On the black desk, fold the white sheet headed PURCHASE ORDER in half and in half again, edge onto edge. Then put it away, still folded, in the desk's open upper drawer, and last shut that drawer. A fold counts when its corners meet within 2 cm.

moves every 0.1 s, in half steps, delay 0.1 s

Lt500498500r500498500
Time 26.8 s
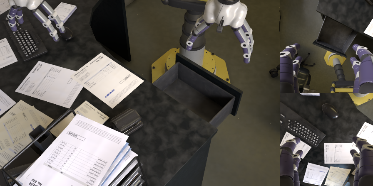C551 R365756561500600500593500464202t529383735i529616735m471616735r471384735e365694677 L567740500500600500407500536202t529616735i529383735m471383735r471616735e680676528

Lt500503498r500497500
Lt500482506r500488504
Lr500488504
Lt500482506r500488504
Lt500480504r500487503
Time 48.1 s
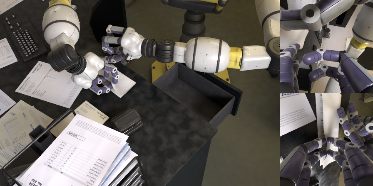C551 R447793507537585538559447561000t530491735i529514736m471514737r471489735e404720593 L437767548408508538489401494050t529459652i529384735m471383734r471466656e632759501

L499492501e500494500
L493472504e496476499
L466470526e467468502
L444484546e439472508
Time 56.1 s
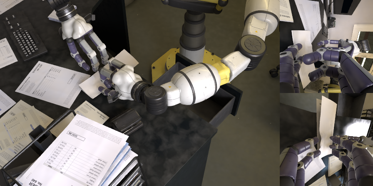C551 R434775522535588468570453446047t529462735i529535734m471536734r471464734e368696661 L442769504429517569487402511044t529459652i529390737m471389736r471466656e602759508

R541474518516456538500
R544482518515454539500e567430426
R545486516515454539500
R547486518515454539500
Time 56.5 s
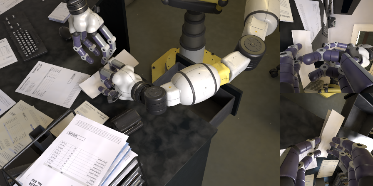C551 R442770527517597485593479470045t529465735i529535734m471536734r471465734e379683647 L442769504429517569487402511044t529459652i529390737m471389736r471466656e601758508

R545486519515456539500
R546490522512456539500
R548492525509458539500
R550494526503456540500
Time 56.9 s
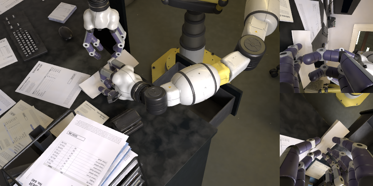C551 R448768531497600494600503496045t529465735i529535734m471536734r471465734e390675639 L442769504430517569487402511044t529459652i529390737m471389736r471466656e601758508

R551498528499456541500
R548502528493456538500e564446492
R548508531489456537500
R544508532485458536500
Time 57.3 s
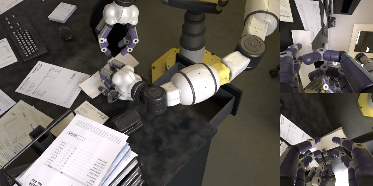C551 R459768537469594484589535529045t529465735i529535734m471536734r471465734e406662634 L442769504429517569487401511044t529459652i529390737m471389736r471466656e601759508

R546508533483458534500
R546512533483458534500
R543518533485460533500
R539526532485464533500
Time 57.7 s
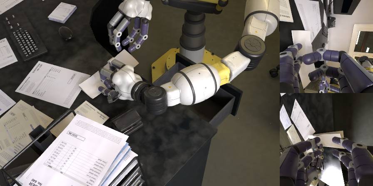C551 R467770543454580461565560546045t529465735i529535734m471536734r471465734e417653636 L442769504429517569487402511044t529459652i529390737m471389736r471466656e602759508

R536538529483474531500
R530550524482484527500e593476454
R521554518485492519500e590488445
R514548514487498513500
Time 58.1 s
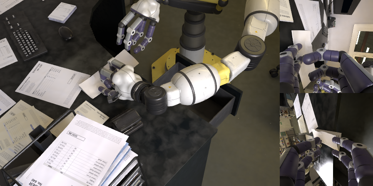C551 R473778547446563444544578545045t529465735i529535734m471536734r471465734e435648627 L442769504429517569487401511044t529459652i529390737m471389736r471466656e601759508

R506528508494500506500
R503512503
hold
hold
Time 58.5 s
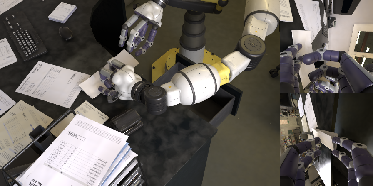C551 R473781548444559442542580542045t529465735i529535734m471536734r471465734e441648622 L442769504429517569487402511044t529459652i529390737m471389736r471466656e602758508

hold
R500500500
R501516501500500503500
R503542503499500504500
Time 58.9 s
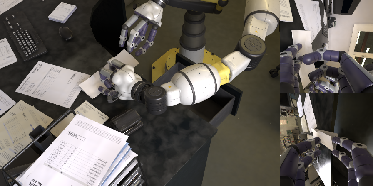C551 R473782548444560443542580543045t529465735i529535734m471536734r471465734e441649622 L442769504429517569487402511044t529459652i529390737m471389736r471466656e602758508

R503570503499500504500e547530437
R501582501497500503500e550540429
R496572496e533540440
R481544485e501530470
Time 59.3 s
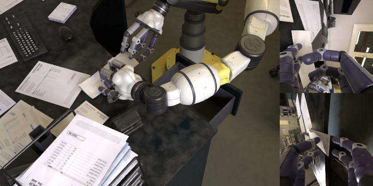C551 R474797548442557442540582541045t529465735i529535734m471536734r471465734e450656608 L442769504429517569487402511044t529459652i529390737m471389736r471466656e602758508

R474516478e476520493
R477504478501500499500e458518498
R484502485e463516498
Re480510497
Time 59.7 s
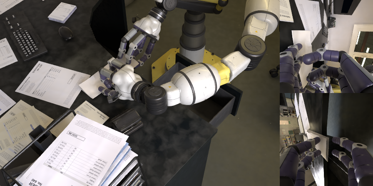C551 R469799544442558442540582541045t529465735i529535734m471536734r471465734e444660607 L442769504429517569487402511044t529459652i529390737m471389736r471466656e602758508

hold
hold
Rt500505500i500496500m500496500r500505500
hold
Rt500505500i500496500m500496500
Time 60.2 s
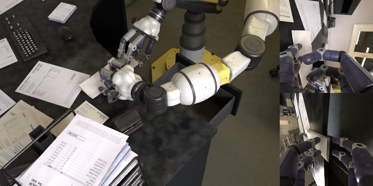C551 R469799544443558442540582541043t529466735i529535734m471535734r471465734e443660607 L442769504429517569487402511044t529459652i529390737m471389736r471466656e602758508

Rt500505500i500496500m500496500r500505500
Rt500505500i500496500m500496500
Rt500505500i500496500m500496500r500504500
Rt500505500i500496500m500496500r500505500
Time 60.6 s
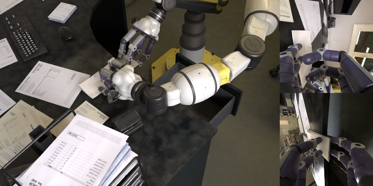C551 R469799544443558442540582541029t529474735i529529734m471529734r471472734e443660607 L442769504429517569487402511044t529459652i529390737m471389736r471466656e602758508

Rt500505500i500496500m500496500
Rt500505500i500496500m500496500r500505500
Rt500505500i500496500m500496500r500505500
Rt500505500i500496500m500496500r500505500
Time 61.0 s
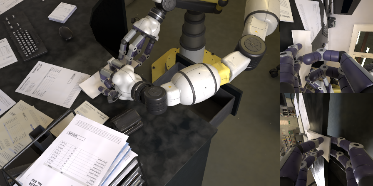C551 R469799544443558442540582541018t529480735i529524734m471524734r471477734e443660607 L442769504429517569487402511044t529459652i529390737m471389736r471466656e602758508

Rt500505500i500496500m500496500r500505500
Rt500505500i500496500m500496500r500505500
Rt500505500i500496500m500496500r500505500
Rt500505500i500496500m500496500r500505500
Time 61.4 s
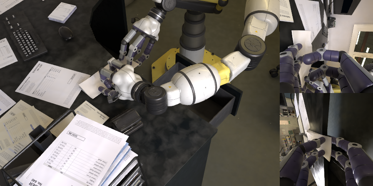C551 R469799544443558442540582541007t529487735i529519734m471520734r471483735e443660607 L442769504429517569487402511044t529459652i529390737m471389736r471466656e602758508

Rt500505500i500496500m500496500r500505500
Rt500505500i500496500m500496500r500505500
Rt500505500i500495500m500495500r500506500
Rm500495500r500506499
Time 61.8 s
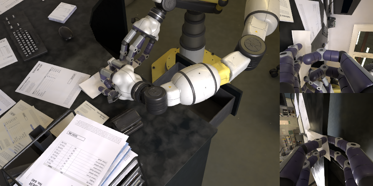C551 R469799544443558442540582541000t529491735i529517735m471515734r471488735e443660607 L442769504429517569487402511044t529459652i529390737m471389736r471466656e602758508

Rt500502499i500493499m500495500r500507499
Ri500498499m500494500
Rm500493499r500503498
Rt500508497i500492497m500492497r500509496
Rt500512495i500485494m500487493r500515492
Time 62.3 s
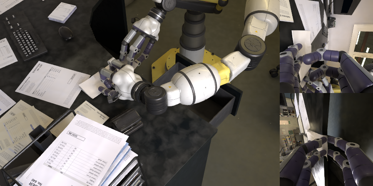C551 R469799544443558442540582541000t529491736i529516736m471513736r471488737e443660607 L442769504429517569487402511044t529459652i529390737m471389736r471466656e602758508

Rt500515493i500480491m500483491r500522490
hold
R500500500i500480492
Rr500520491
R500498500
hold
R500498500
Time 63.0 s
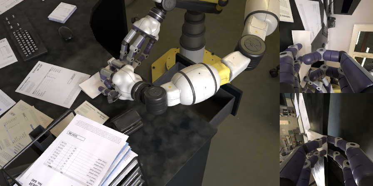C551 R469799544443558442540582541000t529491736i529516735m471513735r471489736e443660607 L442769504429517569487402511044t529459652i529390737m471389736r471466656e602758508

hold
R500498500
hold
hold
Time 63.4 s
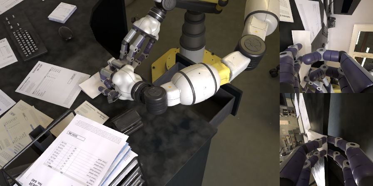C551 R469798544443558442540582541000t529491736i529516735m471513735r471489736e443660607 L442769504429517569487402511044t529459652i529390737m471389736r471466656e602758508

R500500500
R501498501
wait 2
R500500500
R500498500
hold
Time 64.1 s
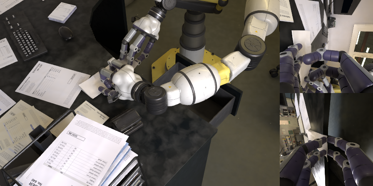C551 R469798544443558442540582541000t529491736i529516735m471513735r471489736e443659608 L442769504429517569487402511044t529459652i529390737m471389736r471466656e602758508

hold
R501500499
R499488499503500497500
R496468496510500490500
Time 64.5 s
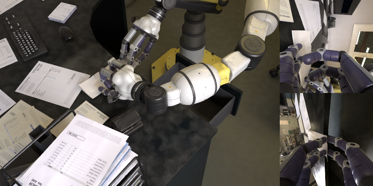C551 R469797544443558442540581542000t529491736i529516735m471513735r471489736e442659609 L442769504429517569487402511044t529459652i529390737m471389737r471466656e602758508

R491452492518500481500
R486448486524500476500e389486590
R481452482528500471500e385500589
R477454478527500470500
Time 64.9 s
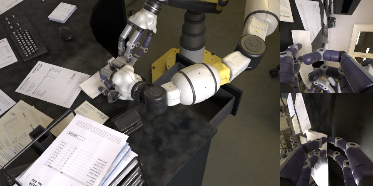C551 R468789543451571451550570551000t529491736i529516735m471513735r471489736e428656620 L442769504429517568487402511044t529459652i529390737m471389736r471466656e602758508

R476456473527500470500
R471460469528500471500
R467462465528500471500
R463466464528500471500
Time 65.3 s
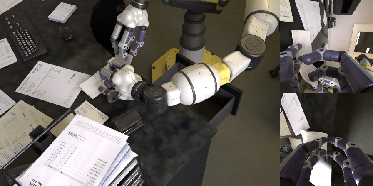C551 R463780538469590469563543565000t529492735i529516735m471513735r471489736e404664634 L442769504429517568487402511044t529459652i529390737m471389736r471466656e602758508

R461470462527500473500
R461474459527500473500
R457478458527502473500
R458482457527502473500
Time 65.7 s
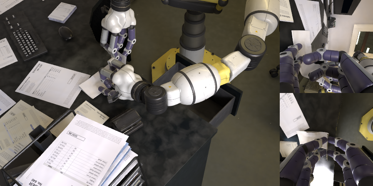C551 R456774531489599489569516571000t529492735i529516736m471513735r471489735e394674633 L442769504429518568487402511044t529459652i529390737m471389736r471466656e602758508

R457486455527500473500
R454490452528500474500e499546452
R453496454528500474500
R456500454527502476500
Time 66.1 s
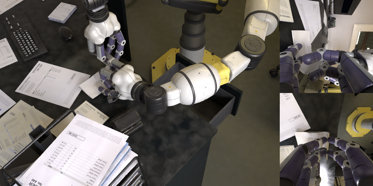C551 R449771524507600506569491572000t529492735i529516736m471514735r471489735e392682626 L442769504429518569487402511044t529459652i529390737m471389736r471466656e602758508

R454506452527502476500
R457510452527500476500
R457512452527500476500
R456518454527500478500
